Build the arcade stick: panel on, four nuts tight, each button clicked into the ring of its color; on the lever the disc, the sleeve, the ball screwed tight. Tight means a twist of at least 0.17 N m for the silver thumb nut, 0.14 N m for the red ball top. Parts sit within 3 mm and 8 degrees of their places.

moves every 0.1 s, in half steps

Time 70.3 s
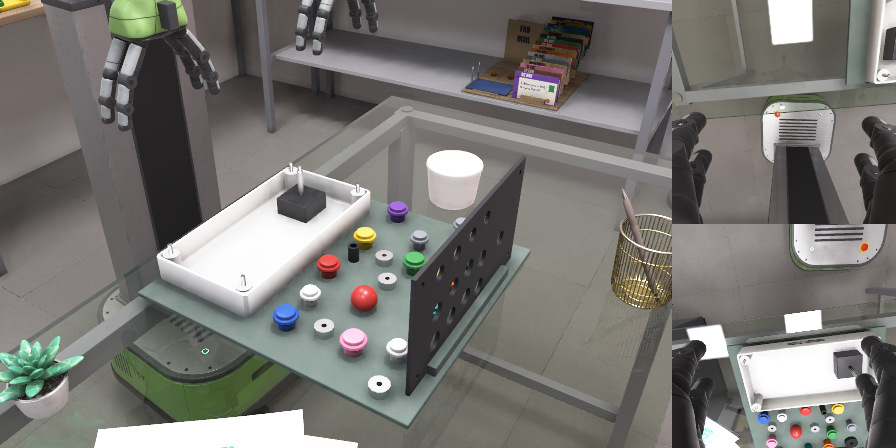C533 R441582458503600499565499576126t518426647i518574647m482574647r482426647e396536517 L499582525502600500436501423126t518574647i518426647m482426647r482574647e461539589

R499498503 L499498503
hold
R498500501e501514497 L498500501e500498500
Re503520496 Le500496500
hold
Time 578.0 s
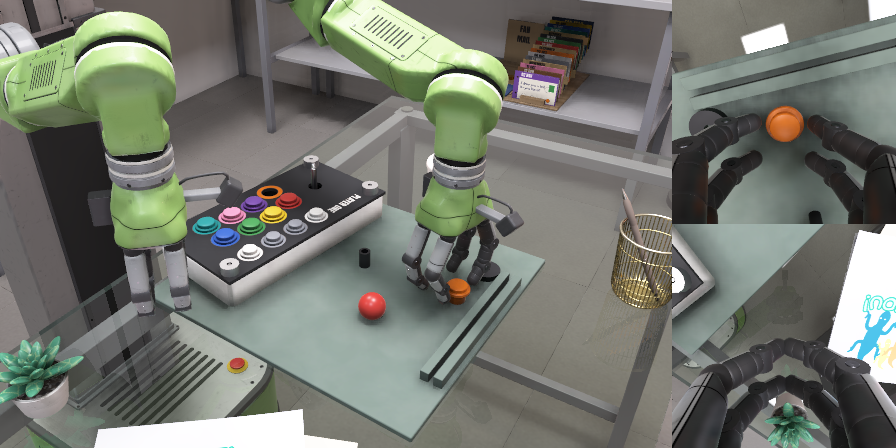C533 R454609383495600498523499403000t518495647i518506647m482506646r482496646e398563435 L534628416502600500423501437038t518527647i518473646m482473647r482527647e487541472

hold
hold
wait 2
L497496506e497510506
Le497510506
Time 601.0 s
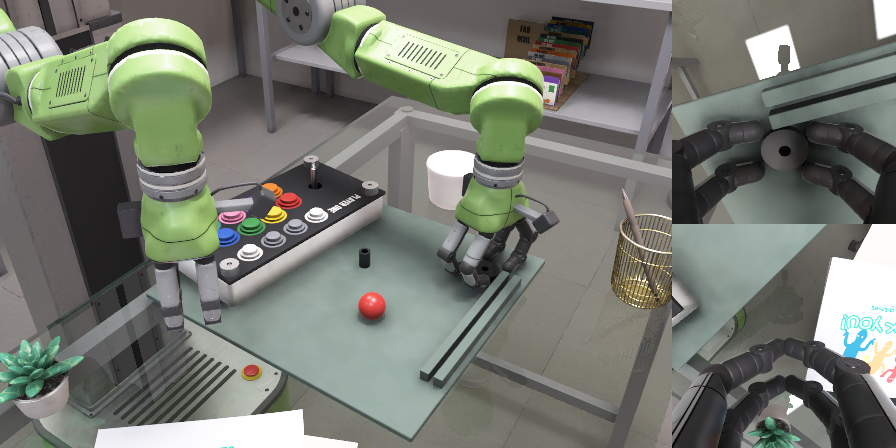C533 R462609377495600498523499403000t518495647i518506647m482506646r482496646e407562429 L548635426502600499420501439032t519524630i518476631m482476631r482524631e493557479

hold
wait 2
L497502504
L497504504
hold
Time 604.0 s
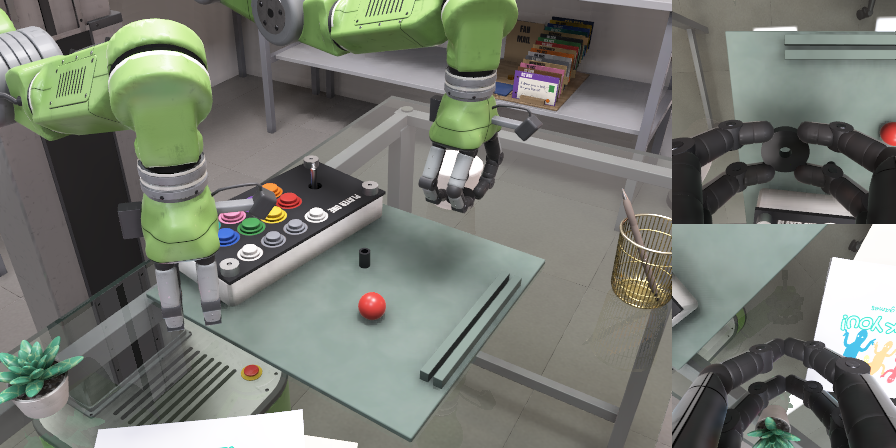C533 R462609377495600498523500403000t518495647i518506647m482506646r482496646e407562429 L537609435503600499445500417017t519517630i518484630m482485630r482516631e484560488

L418484559503432501500
L417490558501432502500
L419494557502432504500
Re502502499 L420498558502430504500e441512554
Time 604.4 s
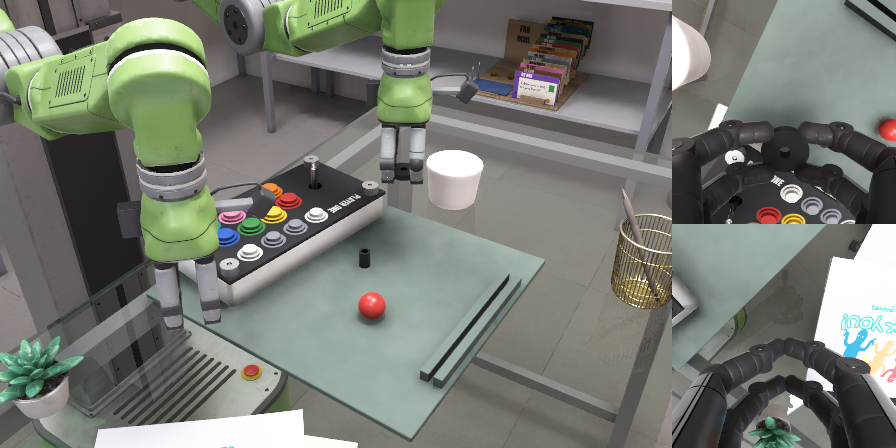C533 R462609378495600498523499403000t518495647i518506647m482506646r482496646e407562429 L519607447503600499494499400017t519517630i518484630m482485630r482516631e470567500

L419500561502430504500
L419500561504430503500
L421500560504432503500
L423504559502434504500
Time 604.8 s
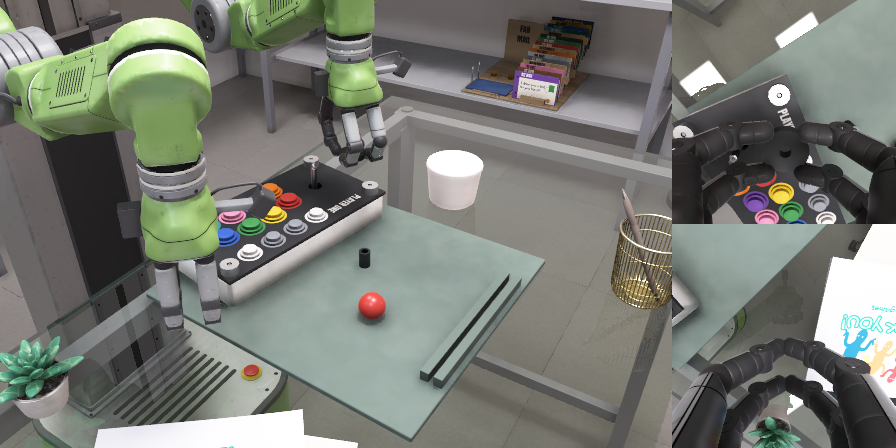C533 R462609378495600498523499403000t518495647i518506647m482506646r482496646e407562429 L502607460502600500544499410016t519517630i518485630m482486630r482516631e456571514

L425510556502436504500
L434512546502448504500
L449512536503462501500
L470518520503478501500
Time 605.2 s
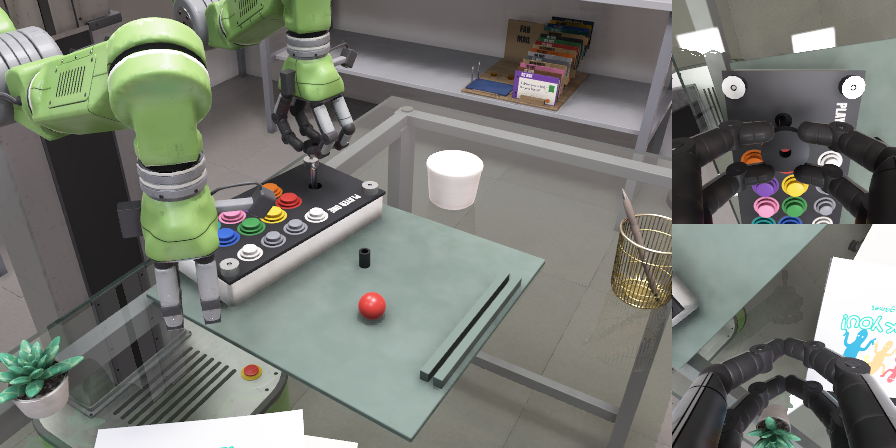C533 R462609378495600498523499403000t518495647i518506647m482506646r482496646e407563429 L490609469502600501572500431016t519517630i518485630m482486630r482516631e445575525

L489520506
L497512499501498502500
hold
L496500502501500502500
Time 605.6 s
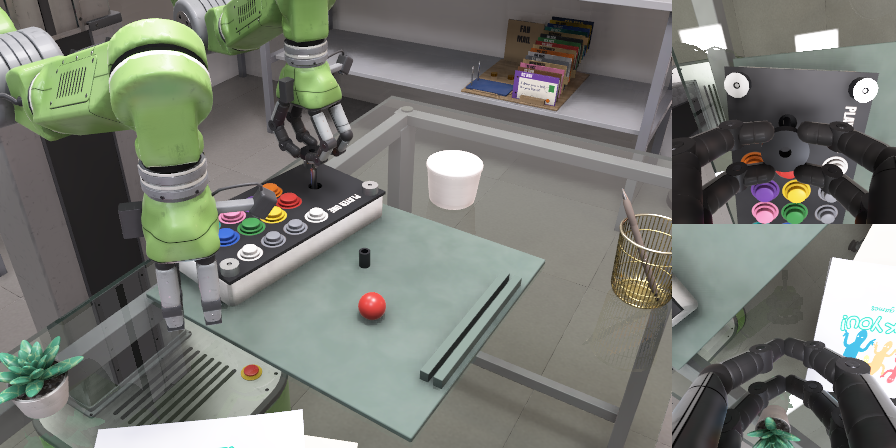C533 R462609377495600498523499403000t518495647i518506647m482506646r482496646e407563429 L489611469501600502574501432016t519517630i518485630m482486630r482516631e445576526

hold
hold
L502502499
L503506496
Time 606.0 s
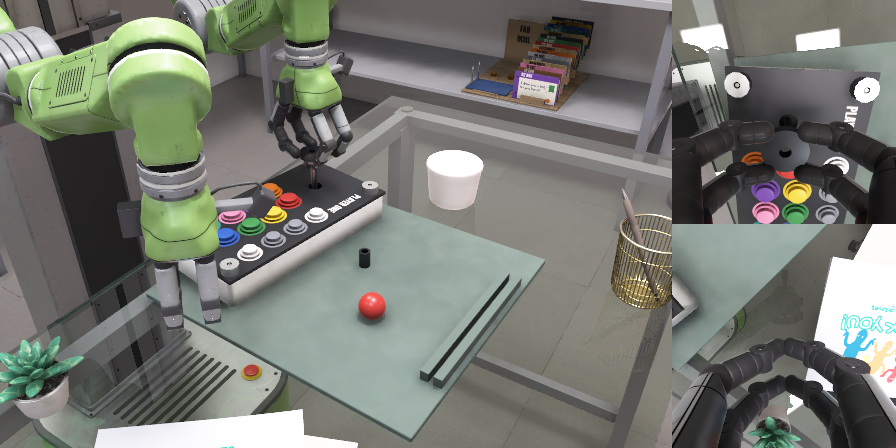C533 R462609378495600498523499403000t518495647i518506647m482506646r482496646e407563429 L489612469500600502573501432016t519517630i518485630m482486630r482516631e445576526

Li500505499r500493496
hold
L498500501
hold
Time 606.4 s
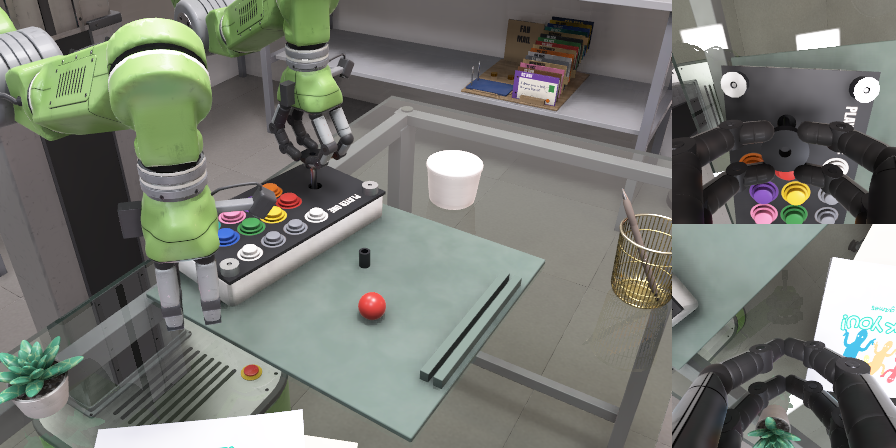C533 R462609378495600498523499403000t518495647i518506647m482506646r482496646e407563429 L489612468500600502573501432017t519517630i518484631m482485630r482516631e445577526

hold
L500502500
L502504499e502498499
L502504499e502498499
Le500500500
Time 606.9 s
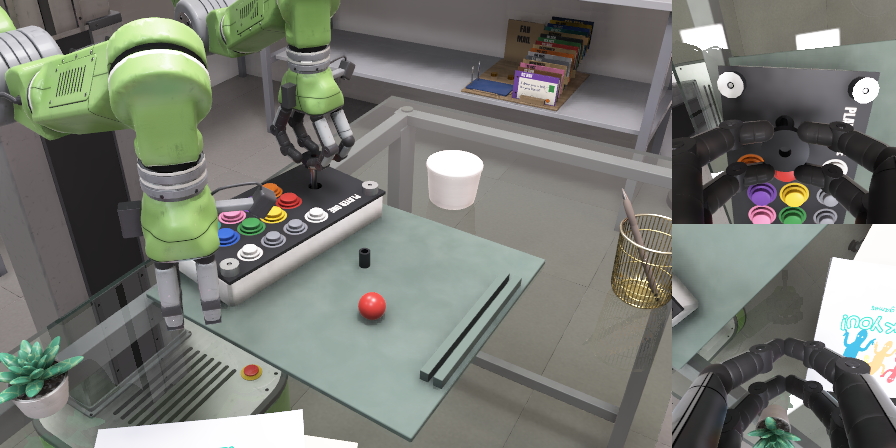C533 R462609378495600498523499403000t518495647i518506647m482506646r482496646e407562429 L490613468500600502574501432017t519517630i518484631m482485630r482516631e445577525

hold
L498498501
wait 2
L496500502
hold
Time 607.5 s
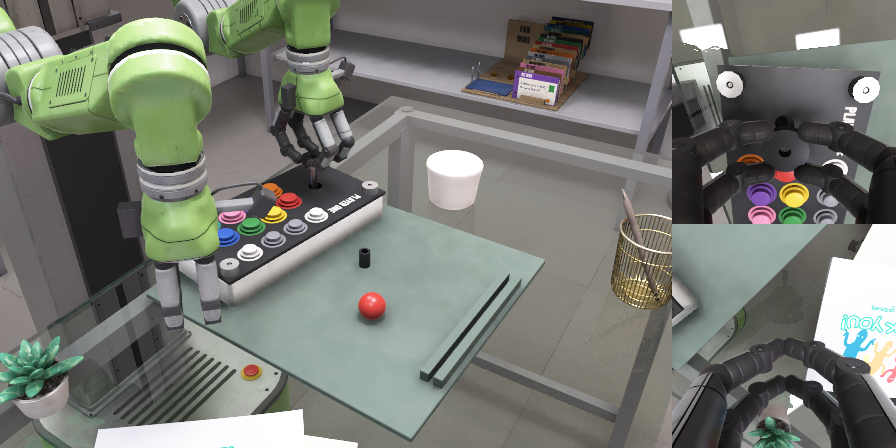C533 R462609378495600498523499403000t518495647i518506647m482506646r482496646e407562429 L489613468500600502573501432017t519517630i518484631m482485630r482516631e445577525

hold
hold
Re500502500 L499504503e497494504
L498508501e496498505
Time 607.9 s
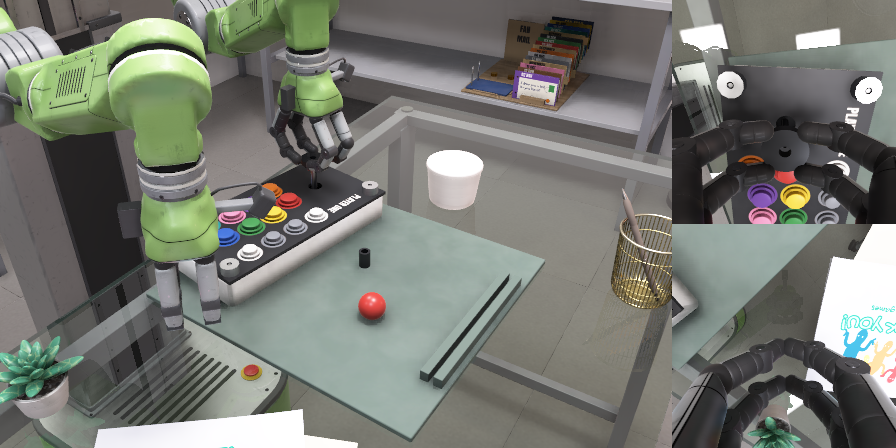C533 R462609378495600498523499403000t518495647i518506647m482506646r482496646e407563429 L489614468500600502574501432017t519517630i518484631m482485630r482516631e445576526

L498510501t500498500i500506497e497504504
L500510500e497504504
L501510502e497502504
L498510501e497502504
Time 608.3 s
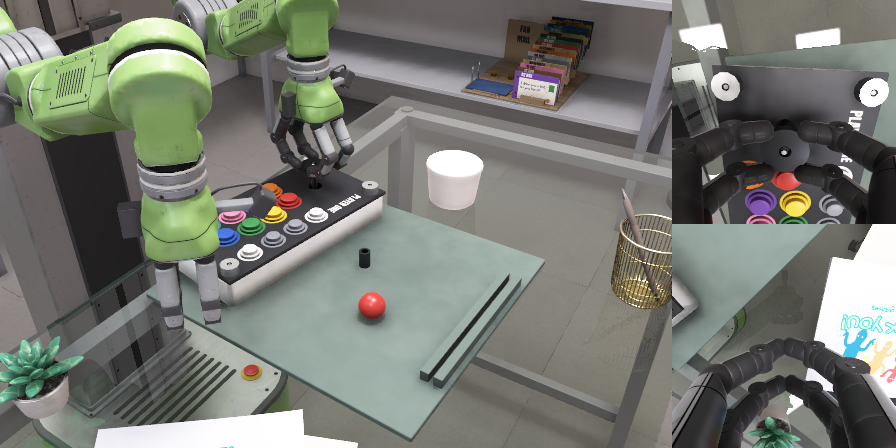C533 R462609378495600498523499403000t518496646i518505646m482505646r482496646e407563429 L490617468500600502574501432017t519517631i518484631m482486630r482516630e445577526

L498506501e499502503
Le498502501
hold
hold
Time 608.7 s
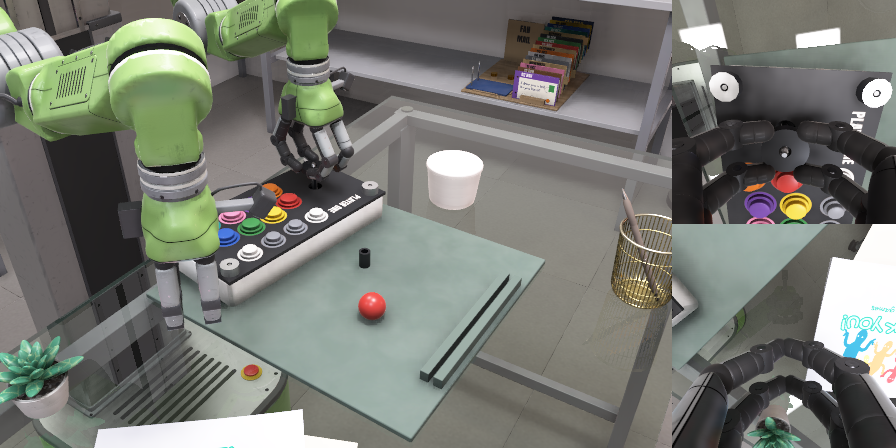C533 R462609377495600498523499403000t518496647i518505646m482506646r482496646e407563429 L489617468500600502574501432016t519517631i518484631m482486630r482516630e444577526

L498506501t499497498i500507497m500506498r500493498
L496514502
L496522502
L499528503
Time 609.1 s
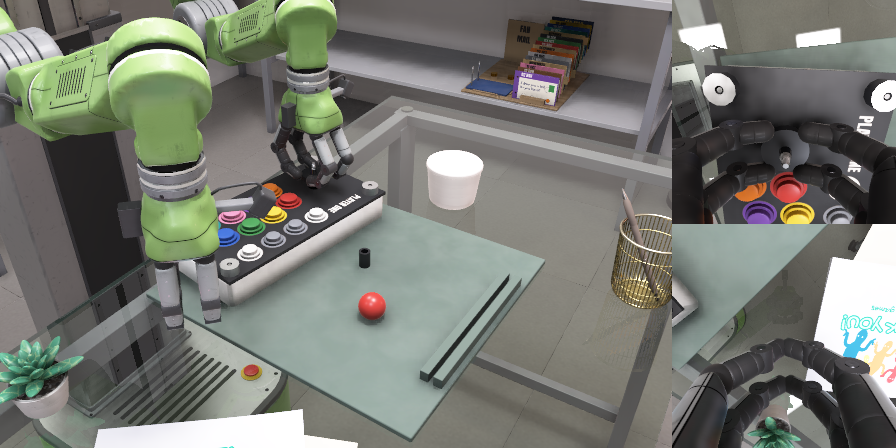C533 R462609378495600498523499403000t518496647i518505646m482506646r482496646e407563429 L489621468500600502573501432017t518518631i518485631m482486631r482516631e444579527

L499524503
L498516501i500505498m500504498r500495498
Lt500499499i500502499m500502499r500498499
Lt500501500i500499500m500499500r500501500
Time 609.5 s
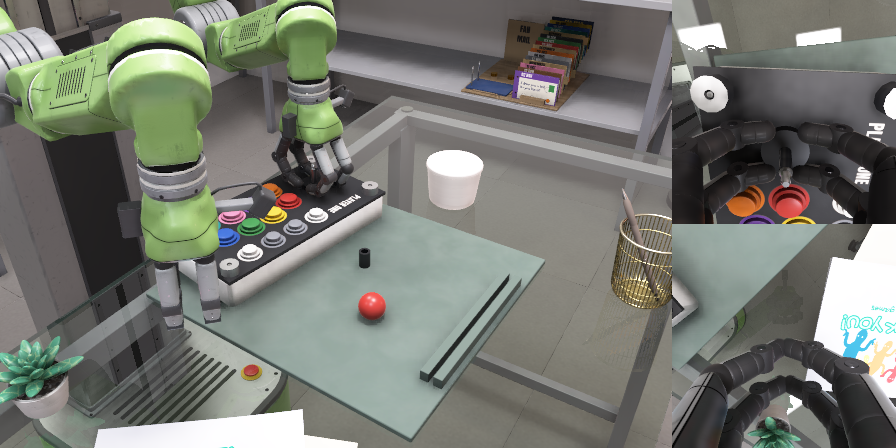C533 R462609378495600498523499403000t518496646i518505646m482505646r482497646e407563429 L489624468500600502573501432016t518517631i518485631m482486631r482514631e444580527

Lt500503500i500497500m500497500r500504500
Lt500503500i500496500m500496500r500505500
Lt500503500i500496500m500496500r500504500
Lt500506500i500493500m500492500r500507500
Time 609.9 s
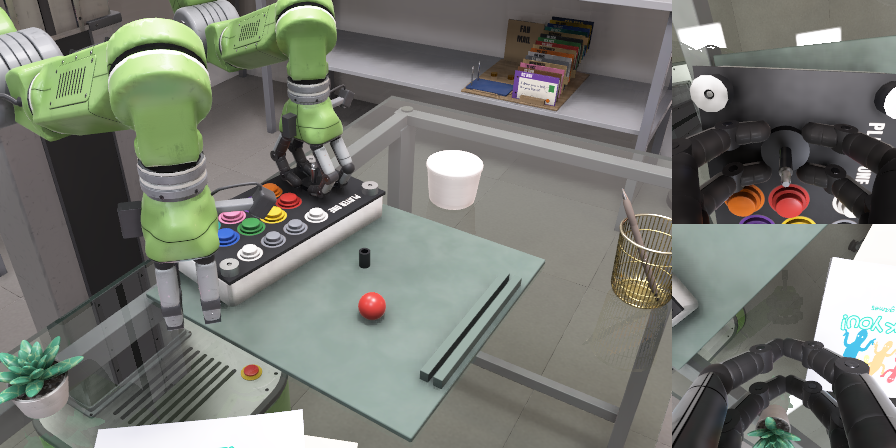C533 R462609378495600498523499403000t518495647i518504646m482506646r482496646e407563429 L489624468500600502573501432024t518521631i518481631m482482631r482519631e444580527

Lt500507501i500492500m500491500r500508500
Lt500504500r500506500
hold
Ri500489495
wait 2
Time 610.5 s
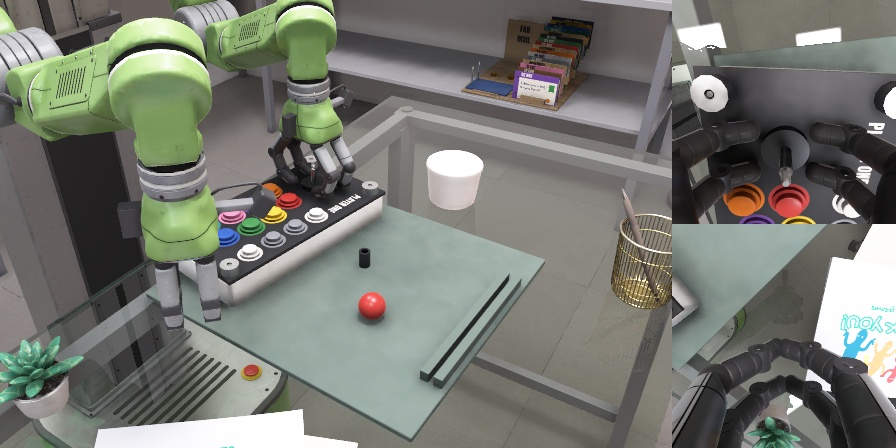C533 R462609378495600498523499403000t518494648i518502644m482506646r482497646e407563429 L489624468500600502573501432036t518526631i518474631m482474631r482526631e444580527

hold
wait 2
L501488502e503506496
L500474500
L498456501
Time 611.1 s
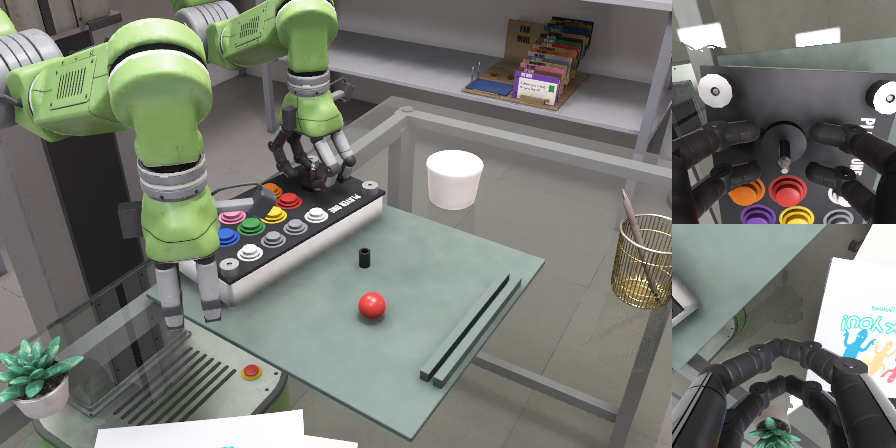C533 R462609378495600498523499403000t518494648i518503645m482506646r482497646e407563429 L489620468500600502574501432036t518526631i518474631m482474631r482526631e444581527

L496442502
L496434502
L498436501
L500452500
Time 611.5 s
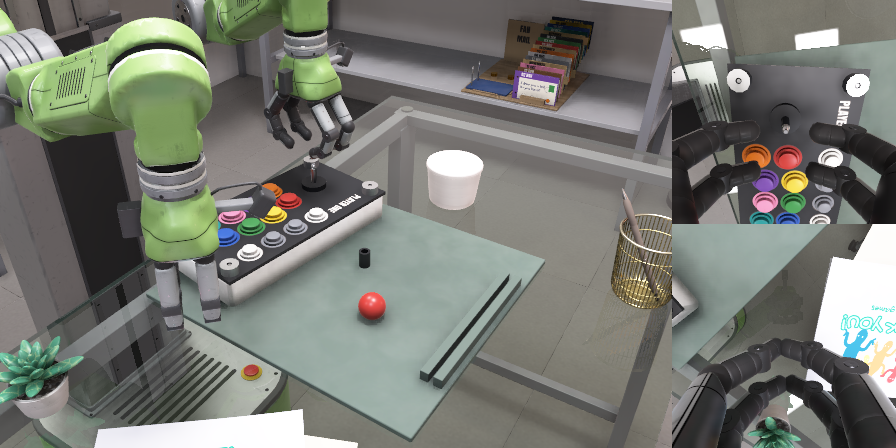C533 R462609378495600498523499403000t518493648i518503645m482507646r482496646e407563429 L489607468501600502573501432036t518526631i518474631m482474631r482526631e445572526

L500470500
hold
hold
hold
L499498503t500502502i500498502m500498502r500502502
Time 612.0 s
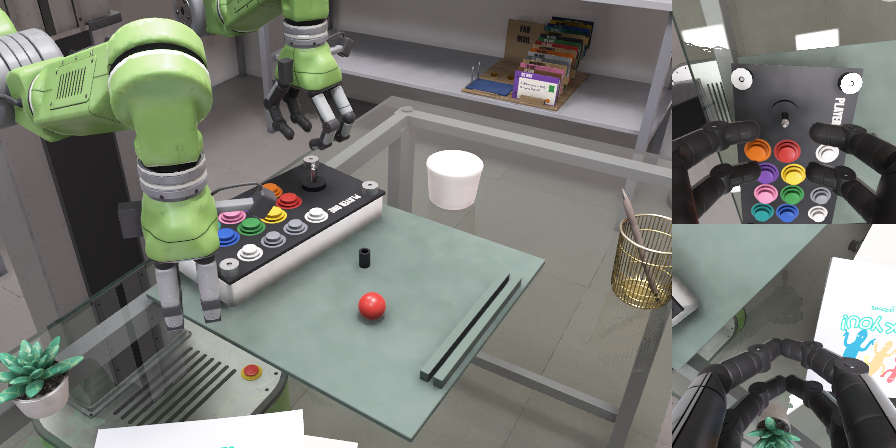C533 R462609378495600498523499403000t518493648i518503645m482507646r482496646e407563429 L489604468500600502573501432036t518526631i518474631m482474631r482526631e445569525

Lt500511510i500488510m500488510r500512510
Lt500528516i500471516m500471516r500529516
L498500501t500538514i500464514m500464514r500536514
Lt501535505i500469506m500469506r500531506
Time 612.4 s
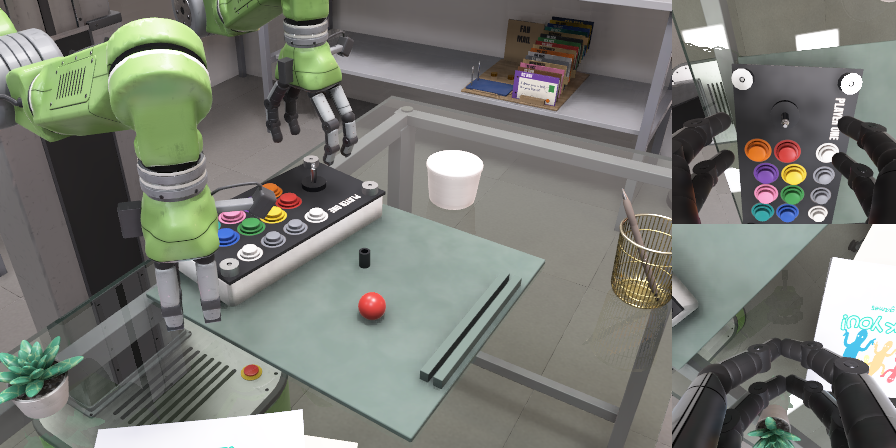C533 R462609378495600498523499403000t518493648i518503645m482507646r482496646e407563429 L489604468500600502573501432103t518560648i518441648m482441648r482559648e445569525

Li500479500m500480500r500520500
Lm500490499r500511499
hold
Lm500498500
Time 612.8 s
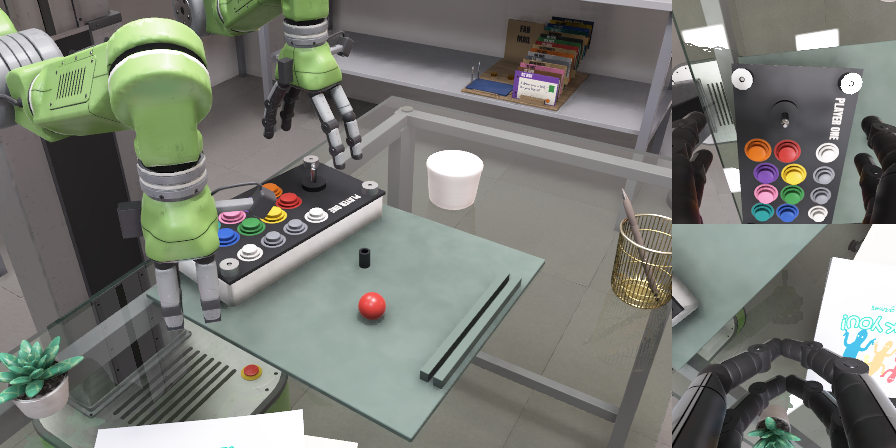C533 R462609378495600498523499403000t518493648i518503645m482507646r482496646e407563429 L489604468500600502573501432126t519574646i518426647m482426647r482574647e445569525

L500498500t500499500i500501500m500501500r500499500
L500496496r500498500
L502496487t500495500i500505500m500505500r500495500
L507498478m500504500e514492484
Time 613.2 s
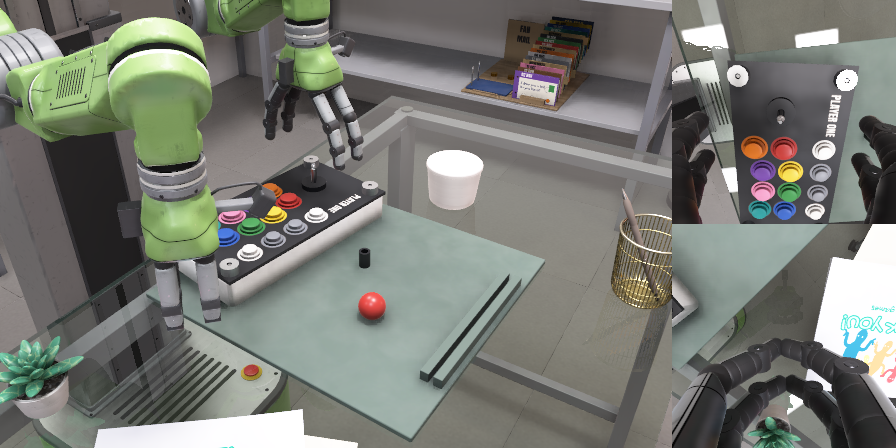C533 R462609378495600498523499403000t518493648i518503645m482507646r482496646e407563429 L490604466500600502573501432124t519570647i518430647m482430647r482570647e446568524

L511502469t500491500i500509500m500509500r500491500e517492477
L513506461t500496500i500504500m500504500r500496500e521496471
L515510456t500493500i500507499m500508499r500492499e522500465
L518508452t500492500i500510499m500510499r500490499e525500462
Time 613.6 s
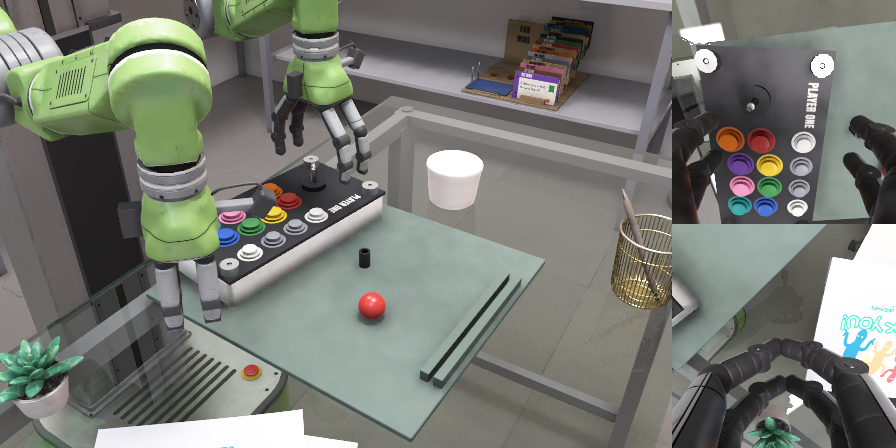C533 R462609377495600498523499403000t518493648i518503645m482507646r482496646e407563429 L493606457500600503573502432108t519562647i518438647m482439647r482562647e451567518

L518506452t500492500i500511500m500511500r500489500e523498463
L517506455t500493500i500512500m500512500r500488500e521496464
L514508454t500494500i500512500m500513500r500488500e520496465
L514508454t500494500i500512500m500512500r500488500e521498464
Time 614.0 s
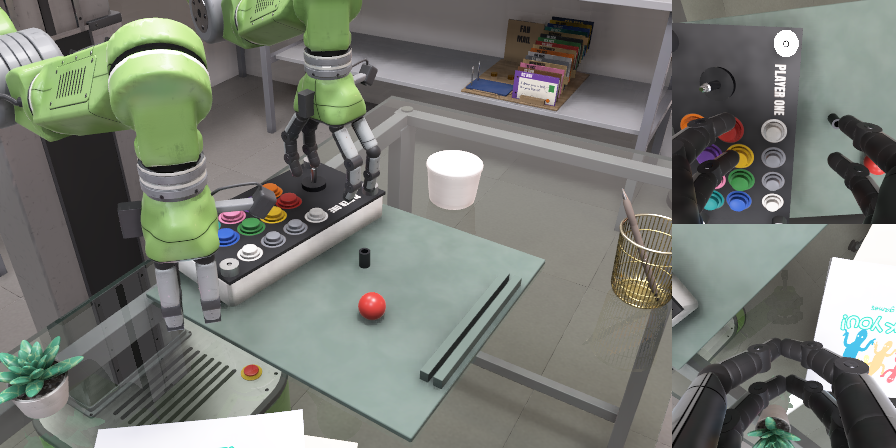C533 R462609377495600498523499403000t518493648i518503645m482507646r482496646e407563429 L497608446500600503573502432084t519553647i518453647m482454646r482547647e456565509

L518508452t500493500i500512500m500512500r500488500
L518510454t500492500i500512500m500511500r500488500
L518512454t500491500i500512500m500512500r500488500
L515516456t500491500i500512500m500511500r500489500
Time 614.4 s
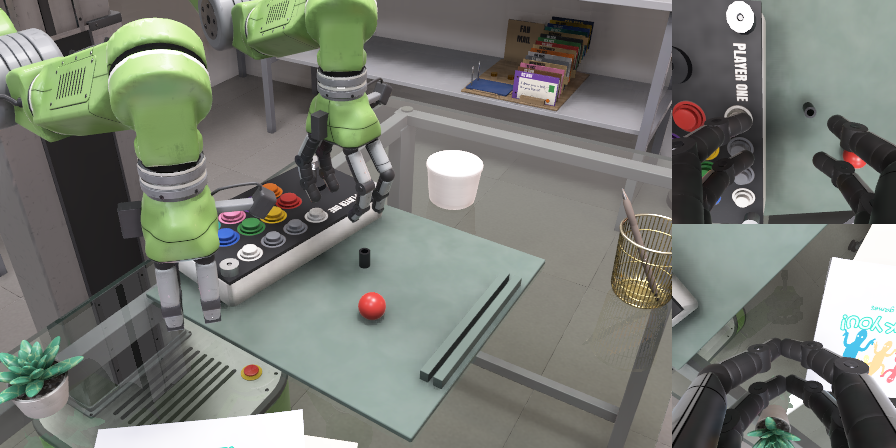C533 R462609377495600498523499403000t518493648i518503645m482507646r482496646e407563429 L501610435500600503573502432060t519543647i518467647m482467647r482533647e461565500

L512518459t500491500i500512500m500512500r500488500
L513520468t500488500i500505500m500505500r500495500
L511520478t500488500i500505500m500505500r500495500
L508516489t500488500i500504500m500503500r500496500
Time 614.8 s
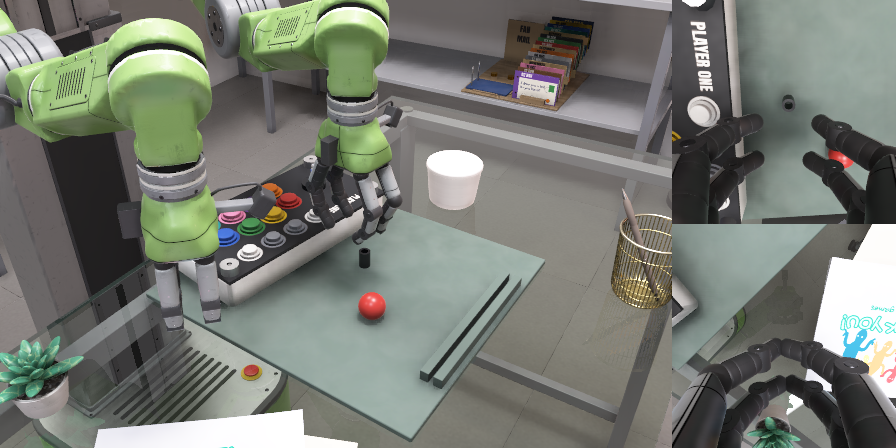C533 R462609377495600498523499403000t518493648i518503645m482507646r482496646e407563429 L504615428500600503573502432037t519529647i518475647m482475647r482525647e464566493

L503512496t500498499i500505499m500505499r500495499
Lt500496498i500511497m500511497r500489497
Lt500499500i500501500m500500501r500499500
Lt500495500i500503500m500502500r500497500
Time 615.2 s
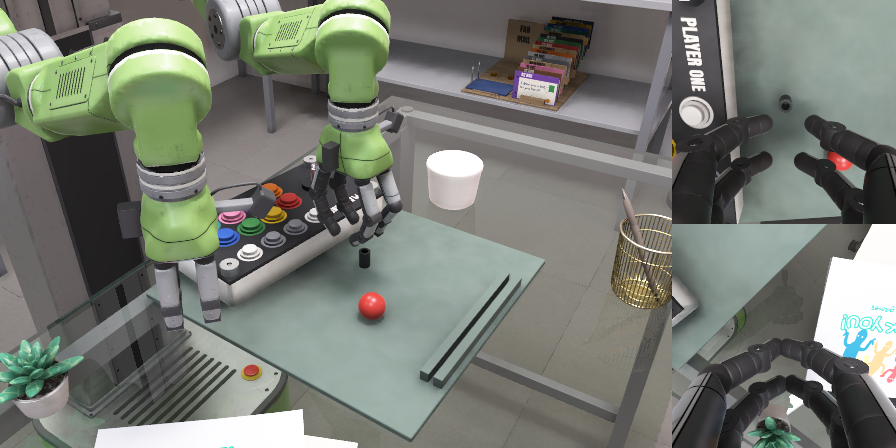C533 R462609377495600498523499403000t518493648i518503645m482507646r482496646e407563429 L504616428500600502573501432026t519524646i518482645m482481646r482518645e465567493

Lt500501501i500495501m500496501r500505501
L501506502t500501500i500498500m500499500r500502500e504514498
L501518502t500499501i500497501m500497501r500503501e502520499
L501532502e499516503
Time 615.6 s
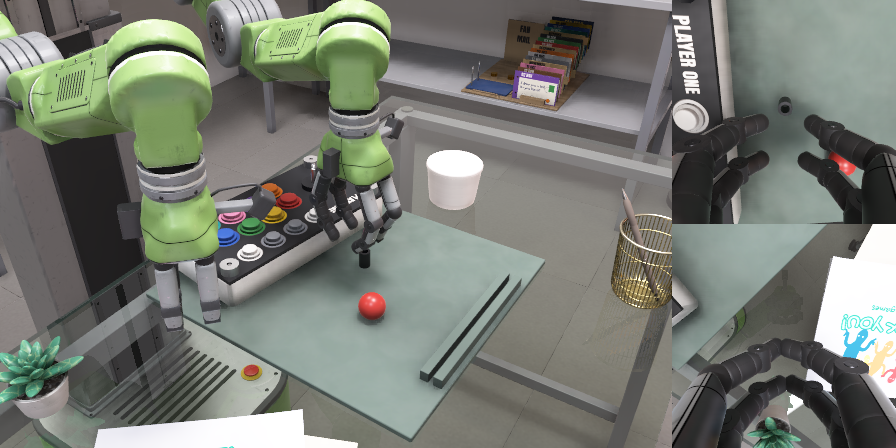C533 R462609377495600498523499403000t518493648i518503645m482507646r482496646e407564429 L505619428500600502573501432028t519523647i518479646m482479647r482521646e465570493

L501548502t500498500
L500552504
L500538504
L497522504
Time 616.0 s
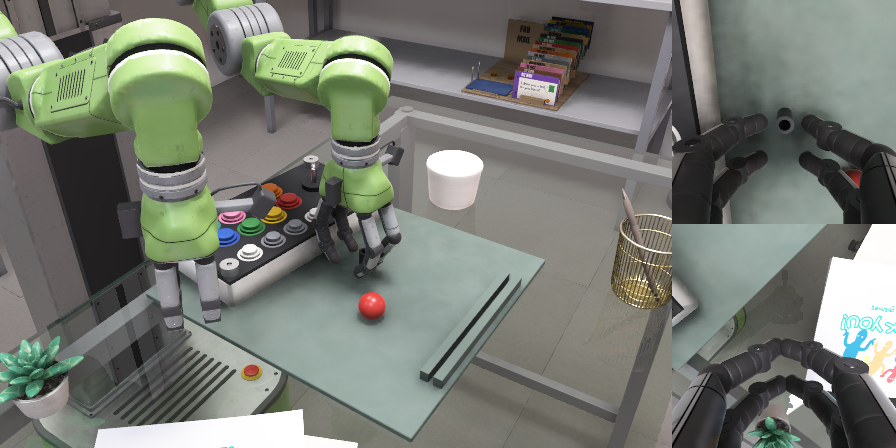C533 R462609377495600498523499403000t518493648i518503645m482507646r482496646e407564429 L505629428500600502573502432028t519522646i518478647m482478647r482522647e464573494

hold
hold
L499498503
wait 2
Lt500498500i500503500m500504500r500497500
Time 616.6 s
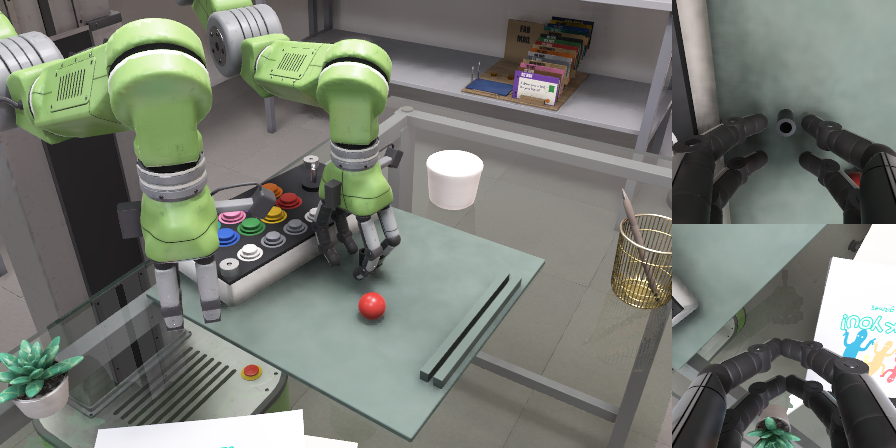C533 R462609377495600498523499403000t518493648i518503645m482507646r482496646e407564429 L505629428500600502573501432028t519522646i518478647m482478647r482522647e464574494

Lt500495500i500505500m500506500r500495500
Li500505500r500495500
Lt500495500i500506500m500506500r500495500
Lt500496500i500505500m500505500r500495500
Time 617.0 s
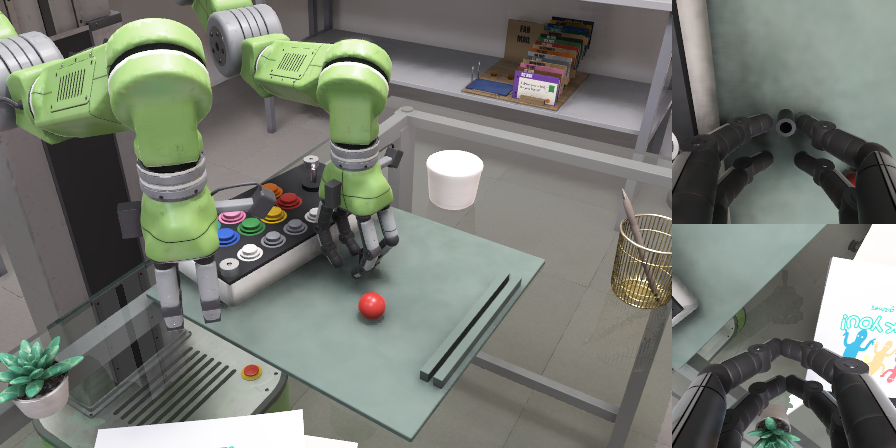C533 R462609377495600498523499403000t518493648i518503645m482507646r482496646e407564429 L505629428500600502573501432017t519517646i518483647m482484647r482517647e464574494

Lt500498500i500502499m500501499r500498499
Lt500495498i500509497m500509497r500491497
Lt500490496i500516494m500516494r500485494
Lt500486494i500520491m500520491r500481491
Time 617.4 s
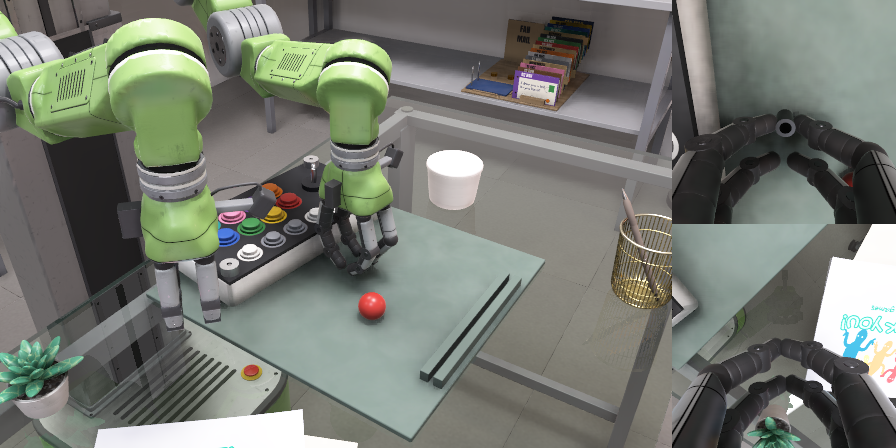C533 R462609377495600498523499403000t518493648i518503645m482507646r482496646e407564429 L505629428500600502573501432010t519514646i518488646m482493644r482508644e464574494

Lm500514493r500486494
Lt500488495i500516493m500511495r500489495
Lt500489496i500515494m500509496r500491496
Lt500490497i500513495m500508497r500492497
Lt500491497i500512496m500506498r500494498
L498492501t500492497i500511496m500505498r500495498
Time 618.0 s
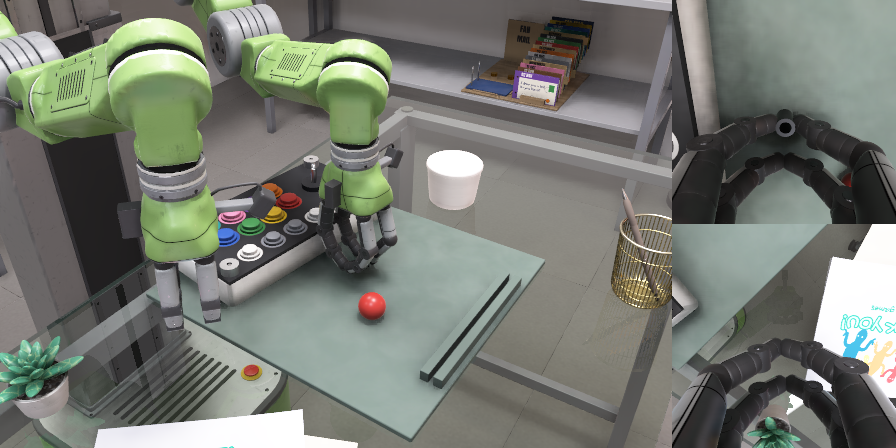C533 R462609377495600498523499403000t518493648i518503645m482507646r482496646e407564429 L505629428500600502573501432010t519513646i518488646m482495644r482506644e464574494

L499486503t500494498i500509497m500503499r500497499
L498476505t500495498i500507497m500501499r500499500
L496468509t500497498i500505498m500499500r500501500
L488454520i500504498m500499500r500502500
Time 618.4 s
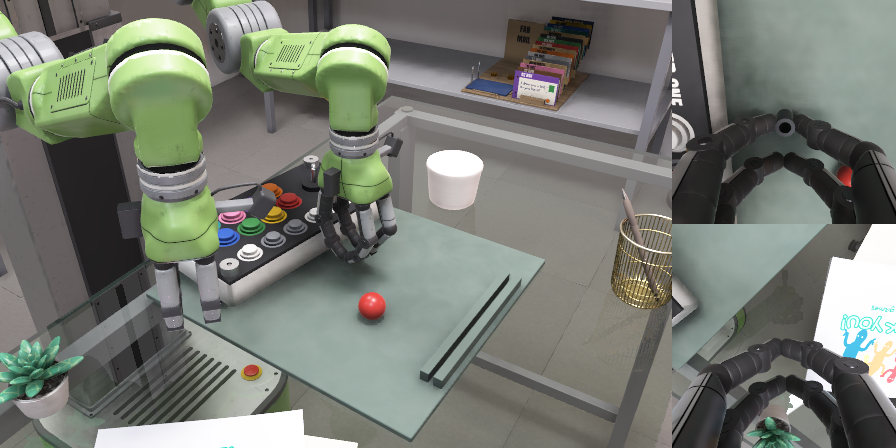C533 R462609377495600498523499403000t518493648i518503645m482507646r482496646e407564429 L504624429500600502574501432011t519514646i518487647m482493645r482507645e464572495

L479446536t500498499i500504499m500498501r500502501
L470442559t500495498i500507497m500502499r500498499
L466442577t500492497i500512495m500507497r500493497
L464450585
